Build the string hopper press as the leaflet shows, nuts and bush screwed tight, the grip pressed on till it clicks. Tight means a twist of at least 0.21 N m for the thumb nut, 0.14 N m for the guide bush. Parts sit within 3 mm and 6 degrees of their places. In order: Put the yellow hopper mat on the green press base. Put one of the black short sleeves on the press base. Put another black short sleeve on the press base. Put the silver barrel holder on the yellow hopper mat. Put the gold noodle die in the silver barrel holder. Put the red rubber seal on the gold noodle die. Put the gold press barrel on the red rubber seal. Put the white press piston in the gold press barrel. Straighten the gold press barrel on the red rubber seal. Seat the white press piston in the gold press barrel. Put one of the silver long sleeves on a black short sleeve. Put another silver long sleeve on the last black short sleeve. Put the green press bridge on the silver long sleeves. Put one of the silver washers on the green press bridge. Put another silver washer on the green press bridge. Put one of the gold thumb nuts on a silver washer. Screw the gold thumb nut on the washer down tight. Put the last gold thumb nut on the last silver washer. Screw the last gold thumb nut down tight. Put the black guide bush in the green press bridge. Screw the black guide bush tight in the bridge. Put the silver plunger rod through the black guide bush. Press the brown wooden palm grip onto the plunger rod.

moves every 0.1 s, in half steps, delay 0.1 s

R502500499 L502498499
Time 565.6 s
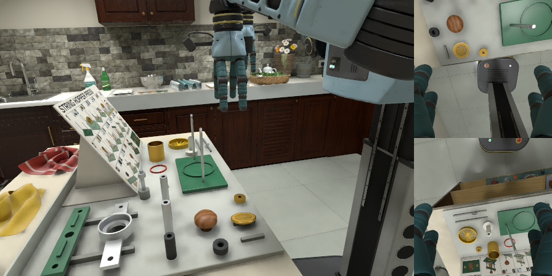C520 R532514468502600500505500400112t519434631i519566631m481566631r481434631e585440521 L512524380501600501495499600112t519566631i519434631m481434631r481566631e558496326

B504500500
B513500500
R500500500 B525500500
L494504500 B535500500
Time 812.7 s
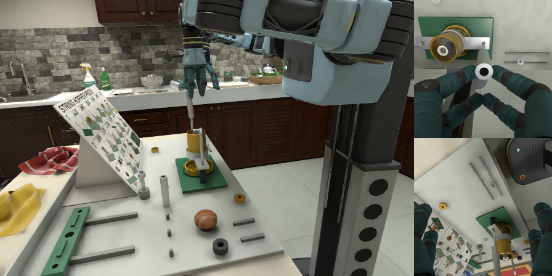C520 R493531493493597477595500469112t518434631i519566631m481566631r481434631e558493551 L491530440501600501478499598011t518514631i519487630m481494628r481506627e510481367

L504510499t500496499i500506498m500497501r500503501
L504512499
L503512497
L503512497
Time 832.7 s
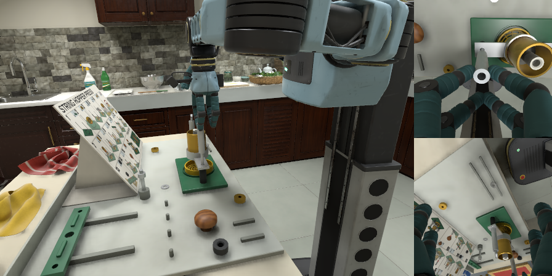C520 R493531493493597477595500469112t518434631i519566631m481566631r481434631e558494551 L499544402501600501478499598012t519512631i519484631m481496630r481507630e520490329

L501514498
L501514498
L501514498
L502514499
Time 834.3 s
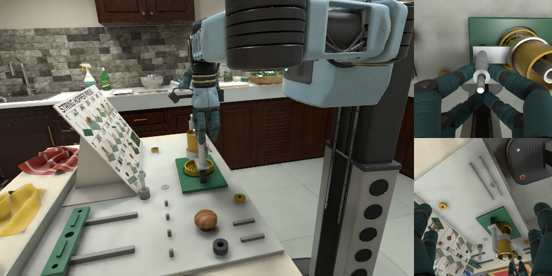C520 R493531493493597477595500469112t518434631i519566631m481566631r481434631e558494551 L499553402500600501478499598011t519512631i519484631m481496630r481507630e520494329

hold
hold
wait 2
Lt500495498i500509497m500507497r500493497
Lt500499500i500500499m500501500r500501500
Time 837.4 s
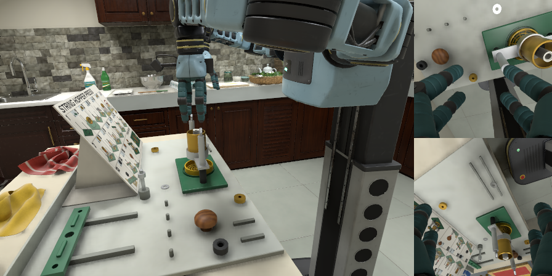C520 R493531493493597477595500469112t518434631i519566631m481566631r481434631e558494551 L491534389501600501509498600045t519531631i519470631m481470631r481530631e526489321

L469502436500542500500t500502500i500498500m500498500r500502500
L469502436500544500500
L468500436500544500500t500502500i500498500m500498500r500503500
L466504439498542501500m500498500
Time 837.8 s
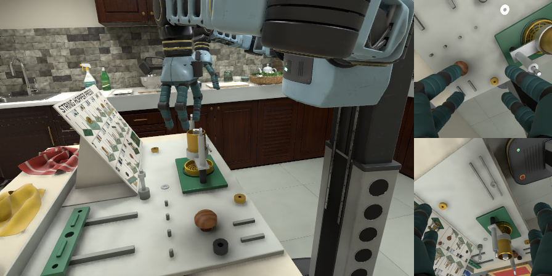C520 R493531493493597477595500469112t518434631i519566631m481566631r481434631e558494551 L486534378502600501533499594048t519533631i519468631m481468631r481532631e530490316

L464506446499542502500i500498500m500498500
L458512454499542502500m500498500
L450514462501542502500t500502500i500498500m500498500r500502500
L445518466500542500500m500498500e487500512
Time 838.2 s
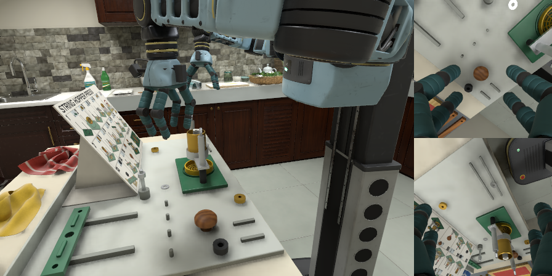C520 R493531493493597477595500469112t518434631i519566631m481566631r481434631e558494551 L479535369501600500556499583051t519534631i519467631m481466631r481534631e532491314

L441518467500544500500t500502500i500497500m500498500r500502500
L441518469499544502500
L440518471499542502500t500502500m500498500r500502500
L440518473499542502500
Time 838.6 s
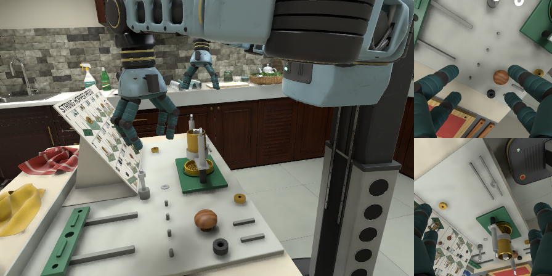C520 R493531493493597477595500469112t518434631i519566631m481566631r481434631e558494551 L468539362502600500577498564056t519536631i519464631m481464631r481536631e529492317

L440518473501542502500t500502500i500498500m500498500r500502500
L440520473501544502500m500498500
L443522475501542502500i500498500m500498500r500502500
L448520477499538502500t500501500
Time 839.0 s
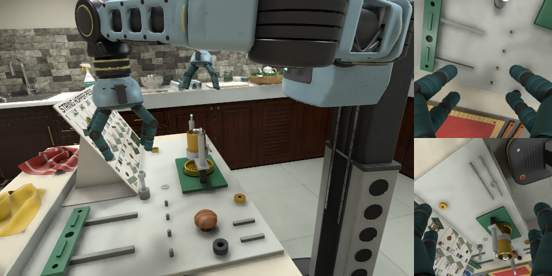C520 R493531493493597477595500469112t518434631i519566631m481566631r481434631e558494551 L457542358502600500590498543059t519538631i519463631m481463631r481537631e524493322

L453518480499534502500
L465512485499526502500
L474508489499518502500
L486504496499510502500
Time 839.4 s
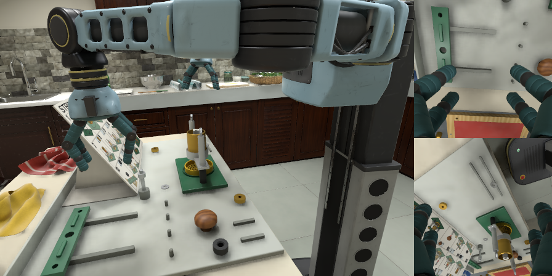C520 R493531493493597477595500469112t518434631i519566631m481566631r481434631e558494551 L449545355502600500597498525060t519538631i519462631m481462631r481538631e521494327

L495502497
hold
hold
hold
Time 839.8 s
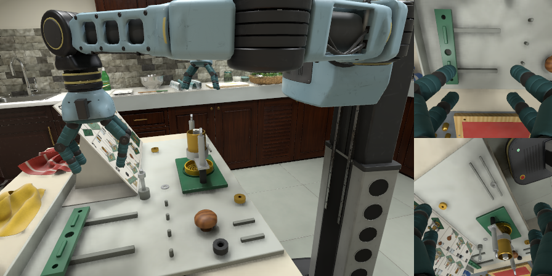C520 R493531493493597477595500469112t518434631i519566631m481566631r481434631e558494551 L448546354501600499598499522061t519539631i519462631m481462631r481538631e520494328

R502498499e496506499 L502498499e499502502
Re493512498 Le497506505
Re491520498 Le497510505
Re489526497 L502496499e497516505
Re487532497 Le497522505
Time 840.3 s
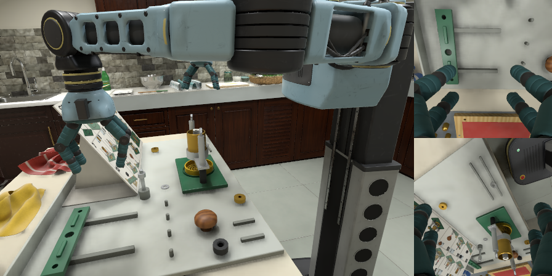C520 R493531493493597477595500469112t518434631i519566631m481566631r481434631e558496551 L448546354501600499598499522061t519539631i519462631m481462631r481538631e520496328

Re484538496 Le498526507
Re482542497 Le496528507
Re482542495 L504498499e496528509
Re480542495 Le496528509
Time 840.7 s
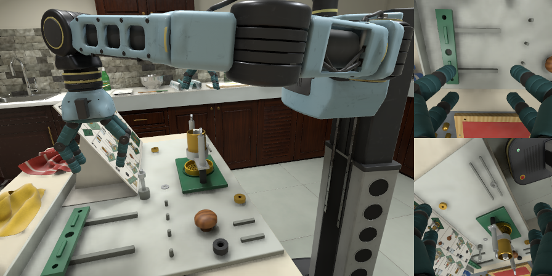C520 R493531493492597477595500469112t518434631i519566631m481566631r481434631e556501551 L448545354501600499598499522061t519539631i519462631m481462631r481538631e520499328

Re479542493 Le497528511
Re477542494 Le495530512
Re479538493 Le495528512
Re482530495 L502500499e495522512
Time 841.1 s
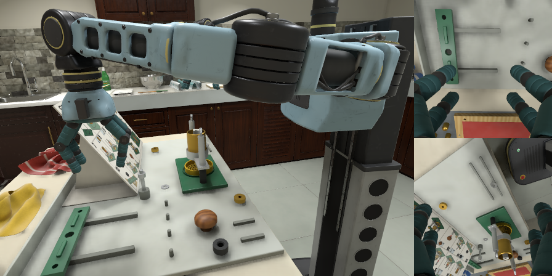C520 R493531493492597477595500469112t518434631i519566631m481566631r481434631e553508550 L448545354501600499598499522061t519539631i519462631m481462631r481538631e520504329

Re486522496 Le496516509
Re489516497 L502502499e496512509
hold
hold
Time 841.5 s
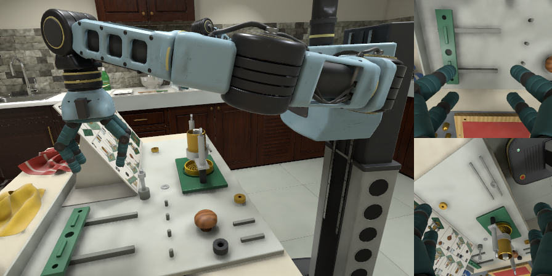C520 R493531493493597477595500469112t518434631i519566631m481566631r481434631e551513549 L448546354501600499598499522061t519539631i519462631m481462631r481538631e520507331

L504498499
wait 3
R501500498 L503500497
R501500496 L505500495 B500500498
R497500490500498500500 L507500488502498499500 B500500495
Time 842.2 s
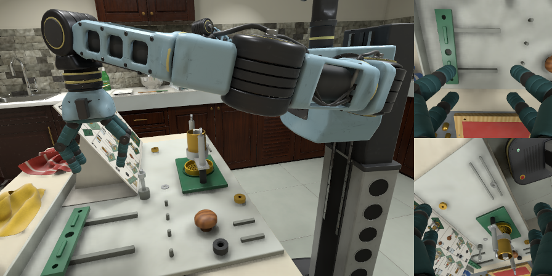C520 R493531493493597477595500469112t518434631i519566631m481566631r481434631e551513549 L448546354501600499598499522061t519539631i519462631m481462631r481538631e520507330

R494500487500496500500 L512500482502496499500 B500500492
R491500482500494500500 L516500475500494500500 B500500489
R487498477500494500500 L520500467500494500500 B500500486
R484498473500492500500 L522498461500492500500 B500500483
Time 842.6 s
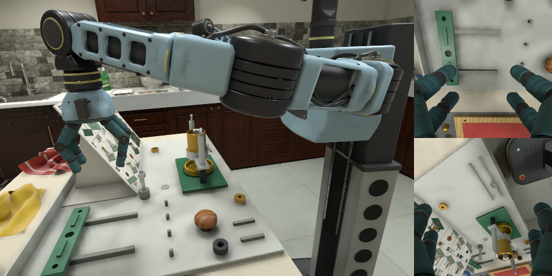C520 R493531493493597477595500469112t518434631i519566631m481566631r481434631e551513549 L448546355501600500598499522061t519539631i519462631m481462631r481538631e519507330

R483498468500492500500 L525498456500492500500 B500500481
R480500464501490502500 L528500451500490500500 B500500480
R479500462501490502500 L528500446500490500500 B500500479
R477500461501488502500 L530500444500490500500 B500500477
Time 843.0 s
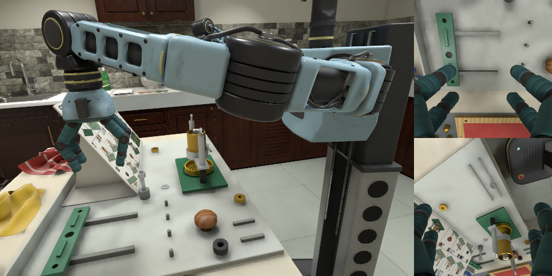C520 R493531493493597478595500468112t518434631i519566631m481566631r481434631e552512549 L447546356501600499598499521061t519539631i519462631m481462631r481538631e518508328

R477500461500488500500 L530498444500490500500 B500500477
R477500461500488500500 L530498446499488498500 B500500477
R477500463498490501500 L530500446499488498500 B500500478
R477498463498490501500 L529500448499490498500 B500500479
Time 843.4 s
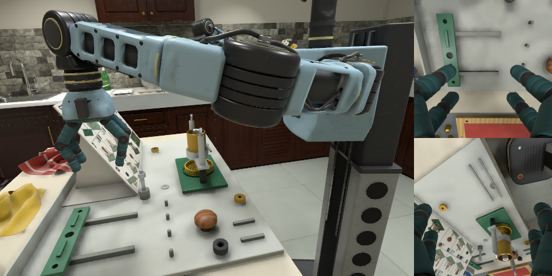C520 R494531494493597478595500468112t518434631i519566631m481566631r481434631e553511549 L447546356501600499598499521061t519539631i519462631m481462631r481538631e516509325

R480498466499490502500 L528500451500490500500 B500500480
R483498468501492502500 L525498456500490500500 B500500482
R484500473501494502500 L522498461500492500500 B500500484
R485500477500494500500 L519498465500494500500 B500500487
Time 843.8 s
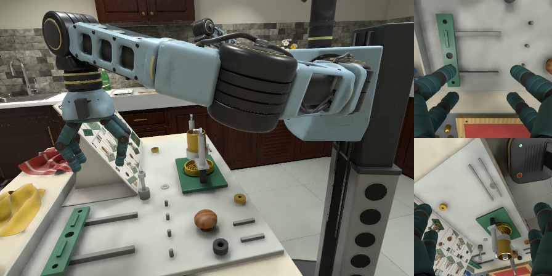C520 R494531494493597477595500468112t518434631i519566631m481566631r481434631e554511549 L447546356501600499598499521061t519539631i519462631m481462631r481538631e515510324

R489500482 L515500473500496500500 B500500490
R494500487500496500500 L512500482500496500500 B500500494
R498498492 L507500490 B500500497
L505498495
